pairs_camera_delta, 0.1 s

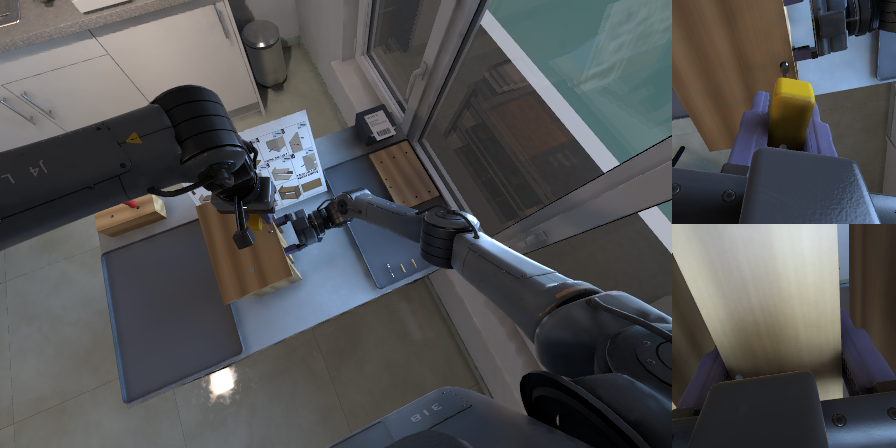R -182 49 795, -91 38 -13, -40 -86 30, 74. L -154 -16 580, 0 33 95, 100 -1 1, 26. Base. Camera 963, 0 -33 -94

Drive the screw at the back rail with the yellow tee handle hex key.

R: position x=-1 y=+1 z=+0 rotation rx=-0.1 ry=-0.1 rz=+0.0 grip=-10 | L: position x=-1 y=+3 z=+5 rotation rx=+0.0 ry=+0.5 rz=+1.4 grip=-26 | base forward=+0 left=+0 turn_left=+0.0
